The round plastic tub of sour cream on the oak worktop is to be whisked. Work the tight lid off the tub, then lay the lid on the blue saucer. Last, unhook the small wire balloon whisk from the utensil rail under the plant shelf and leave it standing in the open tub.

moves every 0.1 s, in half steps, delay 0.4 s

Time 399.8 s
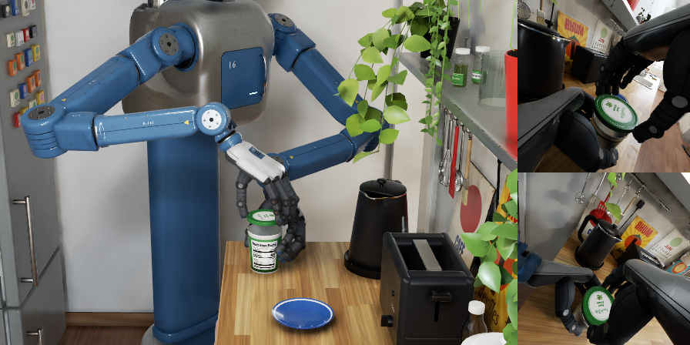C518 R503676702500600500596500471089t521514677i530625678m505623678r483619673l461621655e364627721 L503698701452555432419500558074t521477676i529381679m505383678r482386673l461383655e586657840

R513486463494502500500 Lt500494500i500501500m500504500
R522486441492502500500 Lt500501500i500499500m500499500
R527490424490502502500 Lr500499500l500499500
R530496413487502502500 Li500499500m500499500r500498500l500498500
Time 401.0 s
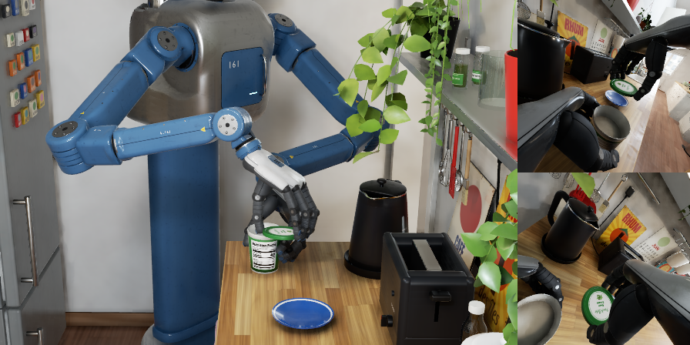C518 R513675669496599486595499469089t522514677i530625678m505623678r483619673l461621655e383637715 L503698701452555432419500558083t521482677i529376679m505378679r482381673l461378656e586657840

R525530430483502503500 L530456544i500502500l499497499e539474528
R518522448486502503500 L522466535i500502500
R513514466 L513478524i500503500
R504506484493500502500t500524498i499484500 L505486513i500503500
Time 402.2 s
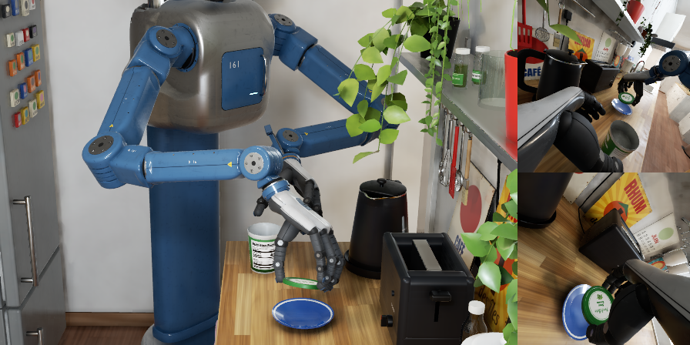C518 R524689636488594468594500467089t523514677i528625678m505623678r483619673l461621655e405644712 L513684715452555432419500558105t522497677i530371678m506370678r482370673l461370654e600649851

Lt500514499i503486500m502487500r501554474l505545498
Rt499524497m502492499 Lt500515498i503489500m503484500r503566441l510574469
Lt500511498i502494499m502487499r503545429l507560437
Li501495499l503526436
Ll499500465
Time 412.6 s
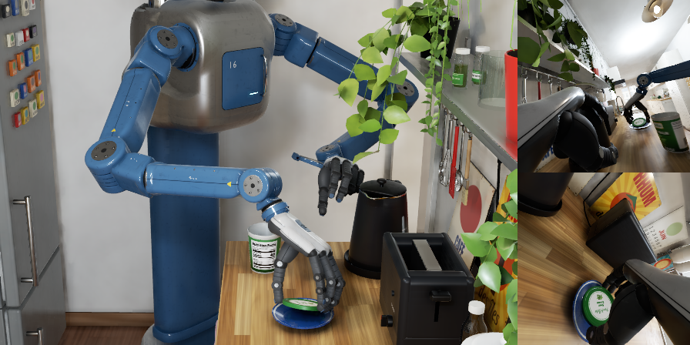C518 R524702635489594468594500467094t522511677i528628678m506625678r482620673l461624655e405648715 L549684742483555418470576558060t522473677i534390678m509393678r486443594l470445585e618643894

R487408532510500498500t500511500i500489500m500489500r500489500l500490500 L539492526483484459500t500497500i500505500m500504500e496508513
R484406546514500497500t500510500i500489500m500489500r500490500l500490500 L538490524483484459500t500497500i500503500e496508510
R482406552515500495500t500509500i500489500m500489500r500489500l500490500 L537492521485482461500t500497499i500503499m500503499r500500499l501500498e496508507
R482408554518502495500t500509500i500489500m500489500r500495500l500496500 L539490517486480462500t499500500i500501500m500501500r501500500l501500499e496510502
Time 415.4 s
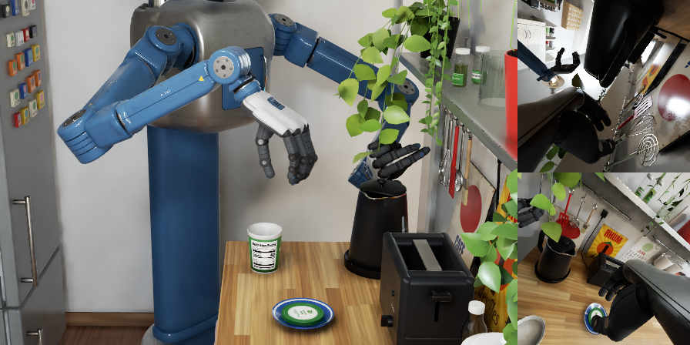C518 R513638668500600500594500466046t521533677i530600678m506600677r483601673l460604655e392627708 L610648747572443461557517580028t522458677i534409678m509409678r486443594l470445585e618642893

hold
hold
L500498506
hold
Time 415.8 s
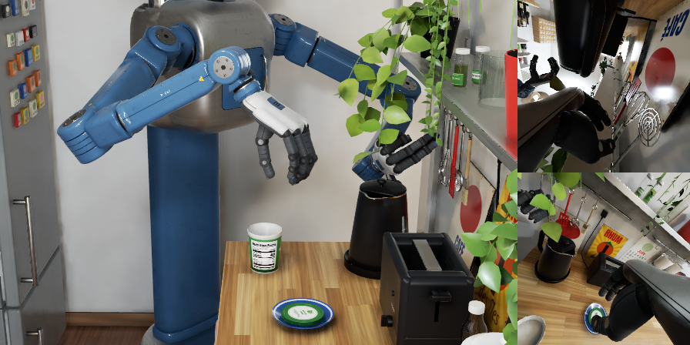C518 R513637668500600500594500466046t521533677i530600678m506600677r483601673l460604655e392627708 L615639743570436468543502590028t522458677i534409678m509409678r486443594l470445585e619640890

L500498503500500500500
hold
L506500500e501494490
L515500492
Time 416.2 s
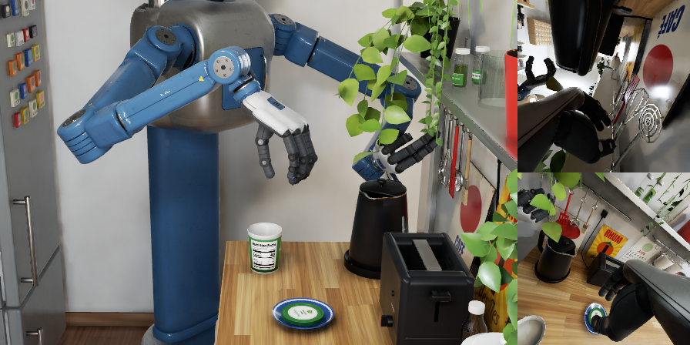C518 R513637668500600500594500466046t521533677i530600678m506600677r483601673l460604655e392627708 L615638742570436469541500591028t522458677i534409678m509409678r486443594l470445585e619639889

L525500485
L529502484
L526502486
L522500491
L520498494
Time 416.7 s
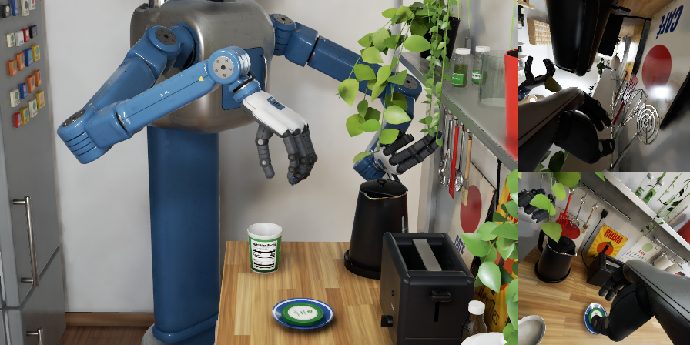C518 R513637668500600500594500466046t521533677i530600678m506600677r483601673l460604655e392627708 L616639742570436468541500591028t522458677i534409678m509409678r486443594l470445585e620638888

L518498495
L513498498
L506498500
hold
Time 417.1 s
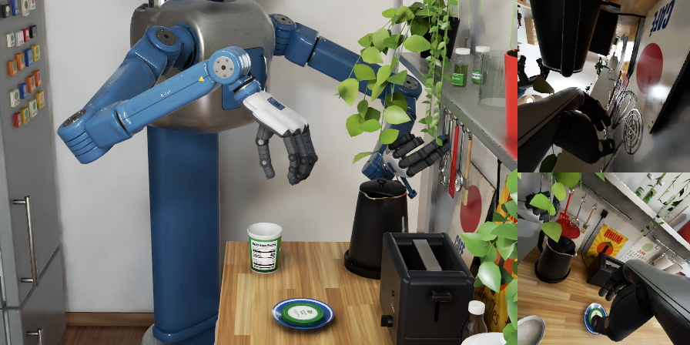C518 R514638668500600500594500466046t521533677i530600678m506600677r483601673l460604655e392627708 L623640738570435469541500591028t522458677i534409678m509409678r486443594l470445585e619638886

hold
Lt500495499i500504500m500503500
Lt500493499i500505500m500505500
Lt500494500i500505500
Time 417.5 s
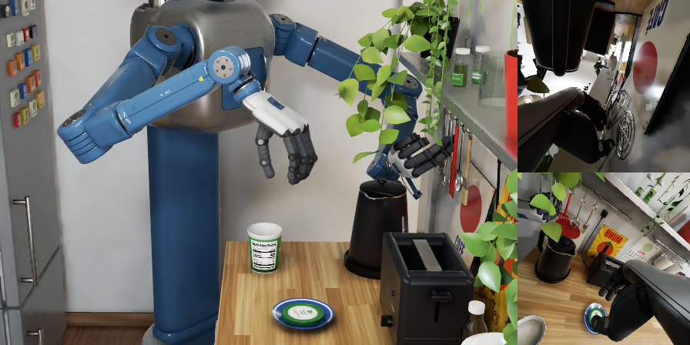C518 R513637668500600500594500466046t521533677i530600678m506600677r483601673l460604655e392627708 L626640736570436469541500591028t522458677i534409678m509409678r486443594l470445585e619638886

Lt500496500i500505500m500505500
Lt500497500i500505500m500505500
Lt500496500i500506500m500505500
Lt500496500i500506500m500505500
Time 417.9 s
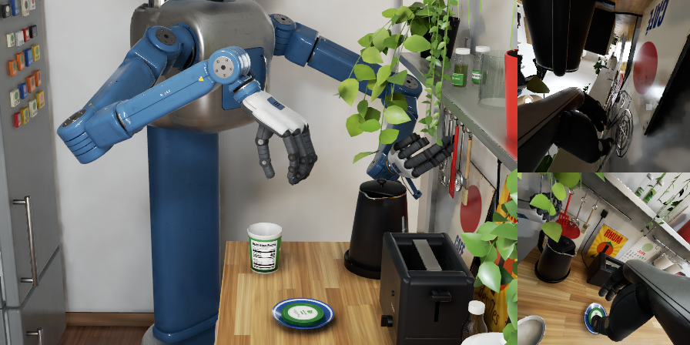C518 R513637668500600500594500466046t521533677i530600678m506600677r483601673l460604655e392627708 L625640736570436469541500591021t522455676i534412678m509411678r486443594l470445585e620638886

Lt500496500i500506500m500505500
Lt499501500i500506500m500500499
Lt500496499i499502499m500502499
Lt500488496i498503498m500505497r500499497l501499497
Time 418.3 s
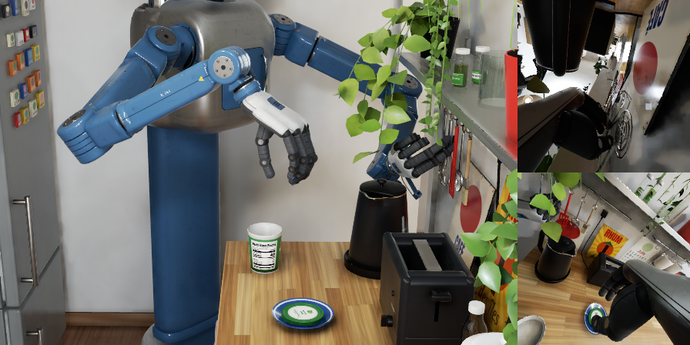C518 R513637668500600500594500466046t521533677i530600678m506600677r483601673l460604655e392627708 L625640736570436469541500591012t522451677i534418678m509417678r486443594l470445585e620638886

Lt502481494i498505497m500508497r500500496l501499496
Lt501484495r500500496
Lr500500496l501499496
Lt500489496i499504498m499507497r500500496
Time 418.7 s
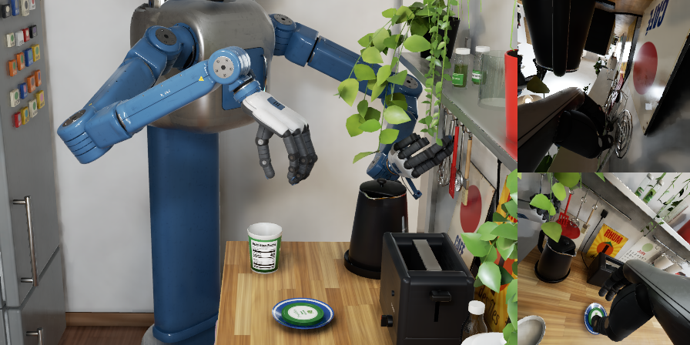C518 R513637668500600500594500466046t521533677i530600678m506600677r483601673l460604655e392627708 L625640736570436469541500591006t522449677i534425678m509419678r486443594l470445585e620638886

Li499504499r500499496l501499497
Lr500499496l500499497
L499494504i500503499r500499496l500499497
L496490504e501492493
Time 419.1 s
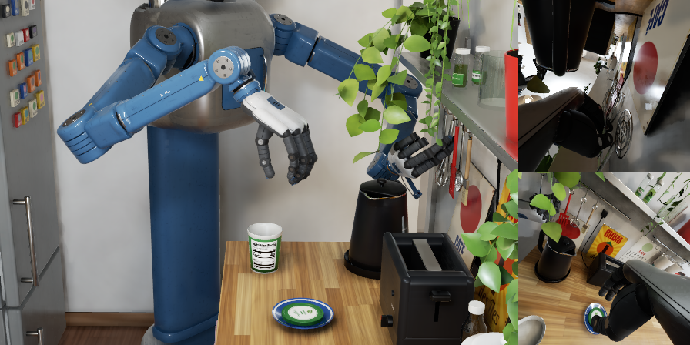C518 R513637668500600500594500466046t521533677i530600678m506600677r483601673l460604655e392627708 L625640736570436469541500591003t522446676i533425677m509419678r486443589l470443580e620638886

L493486504r500499496l500499497
L490486505
L487488505
L486488503t500489497i499503499m500508497r499498499l500500499
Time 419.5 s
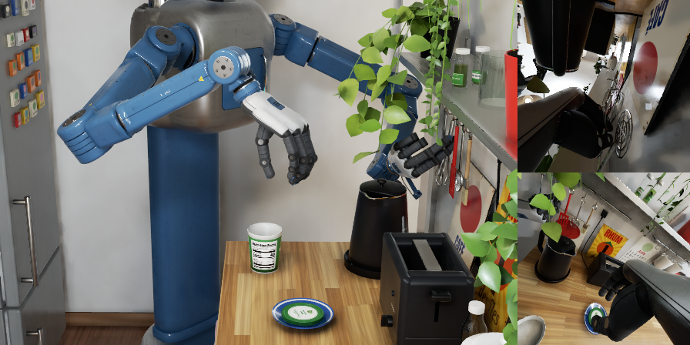C518 R513638668500600500594500466046t521533677i530600678m506600677r483601673l460604655e392627708 L625640736570436468541500591003t522446676i533425677m509420678r486442584l470442576e620638886

L484488502t500487496i499504499
L486488503t500485495i499505498m499509496r499498499
L486488503t500484495m499510496
L485488505i498506498
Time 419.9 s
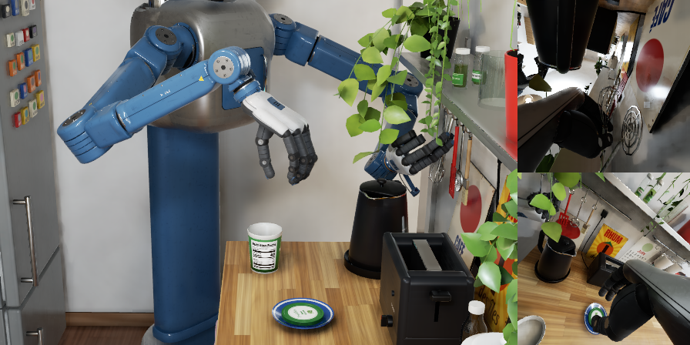C518 R513637668500600500594500466046t521533677i530600678m506600677r483601673l460604655e392627708 L623637736570436468541500591002t522446676i534425677m509420678r486441580l469441573e620636886

L478490506t499484495i499504499
L468492508
L462496508
L463498507e495506487
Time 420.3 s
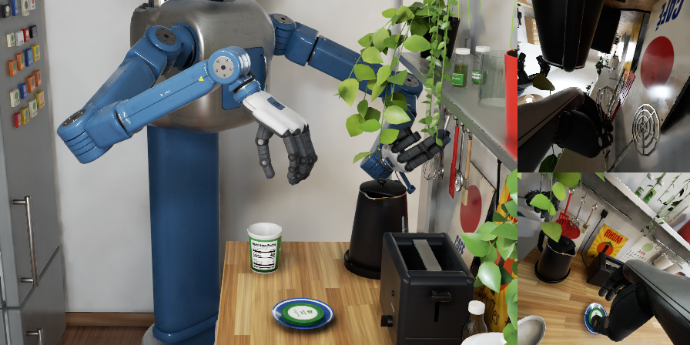C518 R513638668500600500594500466046t521533677i530600678m506600677r483601673l460604655e392627708 L620636736570436468541500591001t523445676i534426677m508420678r485439580l469441573e620636885

L476498505
L490498505t497485494m500510495
hold
L500498503
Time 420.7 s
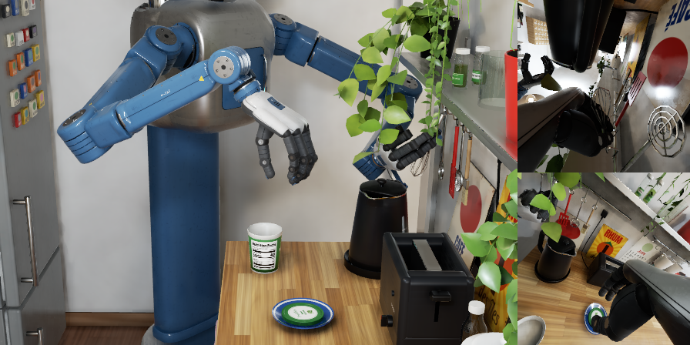C518 R513637668500600500594500466046t521533677i530600678m506600677r483601673l460604655e392627708 L614635737570436468541500591000t524444676i533426677m509420678r485439579l469441573e619638885

L500496503
hold
hold
L499496504t496485495i499503499
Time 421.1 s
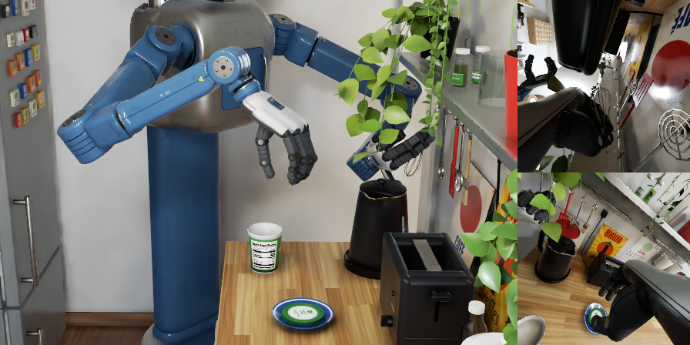C518 R513638668500600500594500466046t521533677i530600678m506600677r483601673l460604655e392627708 L611635737570436468541500591000t524445676i533426677m509420678r485439579l469441573e619638884

hold
hold
hold
R499496510501498501500t500503500i500497500m500498501r500497500l500497500 L492508517503506497500
R499496516503496500500i500497499m499500500 L481522535505512491500
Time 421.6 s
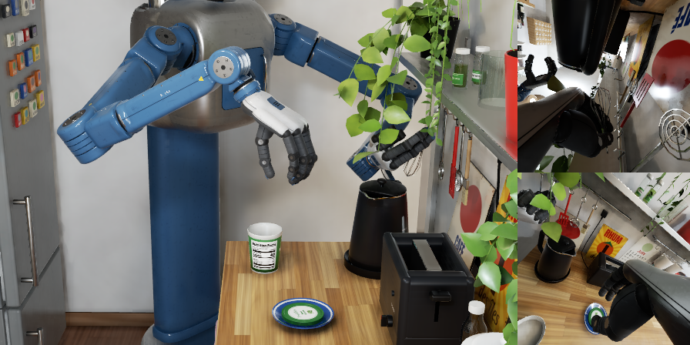C518 R513637668500600500594500466046t521533677i530600678m506600677r483601673l460604655e392627708 L610635737570436468541500591000t524445676i533427677m509421678r485439579l469441573e619638884

R499494521504496498500t501511498i500493499m500498500 L468540549508516488500t495485494i499502499
R498490526504494498500t500501500i500499500m500498500 L454550552509520487500e508494541
R497490530504492498500t500504499i500498500m500498500 L436556544508520488500e502502524
R497488530506492500500t500495501i500503500 L426556532505516491500e495514506
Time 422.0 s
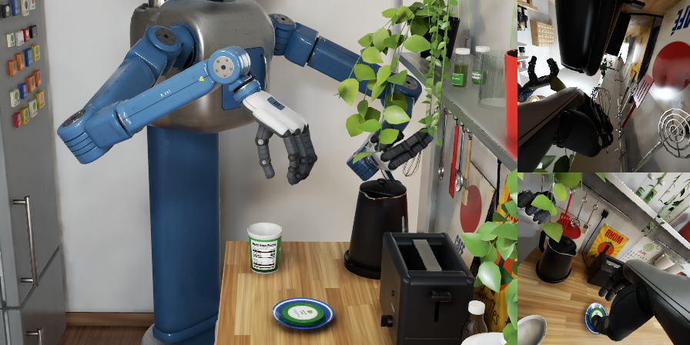C518 R513638669500600501594500467043t521535677i530598678m506600678r483599673l460602655e392627708 L609636739568435466544498590000t523445676i533426677m509420678r485439579l469441573e619638885

R500486533507492501500i500502500 L417556518503514494500e487528488
R500484535506490503500 L413554508501512499500e481536477
R501484540509490503500 L411548501501510501500e475542468
R500482541510490501500 L409540497500510503500e472542463
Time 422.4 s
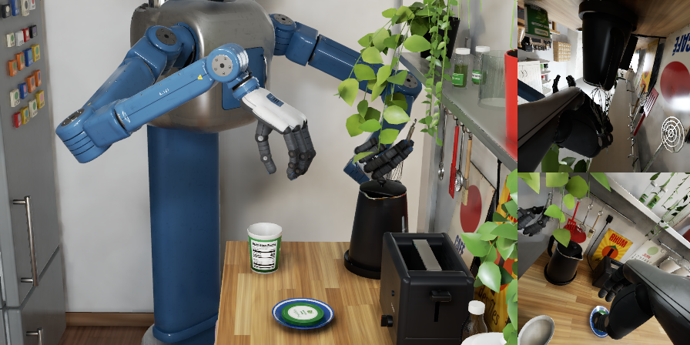C518 R513636674501600504596500472036t521540676i530595678m506598678r483598673l460601655e391627709 L597647748557433453555488583000t523445676i533426677m509420678r485439579l469441573e621637895

R500484544510490501500 L405532490500512506500e470540456
R499486542511490500500 L402526485500512508500e469538451
R500486541511492500500 L403514478500514511500e467534447
R498484540511492502500 L404504473500516511500t495485495m499512495e470526447
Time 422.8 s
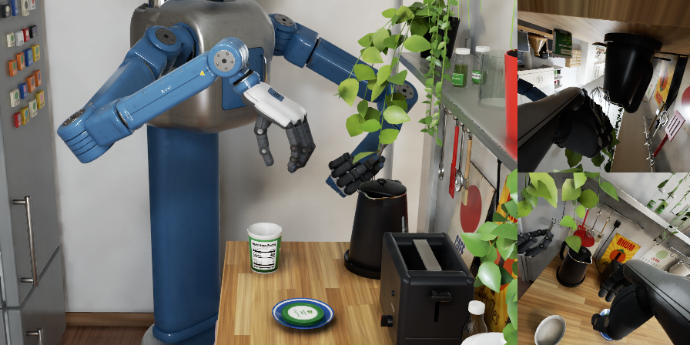C518 R513633681499600509598503479040t522536676i530597678m506598678r483598673l460601655e392626708 L578659748552433447562487578000t523445676i533426677m509420678r485439579l469441573e617644891

R501480540510492504500 L406490469500518511500e473516444
R503476538511492505500 L410480467500518511500e476508444
R504474537510492507500 L413468465502520510500i500501500m499512494e480500445
R504472534509492508500 L415462464502522507500e484492444
